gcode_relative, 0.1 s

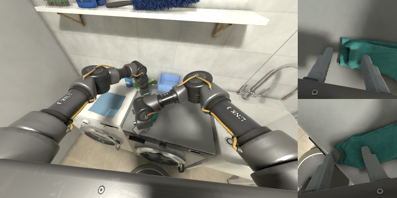R 394 81 326, 23 15 -96, 79 -61 10, 48. L 630 46 343, 0 -27 -96, -96 -26 7, 48. Base. Head 5 50. Camera 128 6 948, 64 6 -77, 9 -100 0

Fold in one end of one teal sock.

T2 G91 G1 X-1.2 Y9.4 Z7.9 A-0.2 B-0.6 C0.3 S48.3
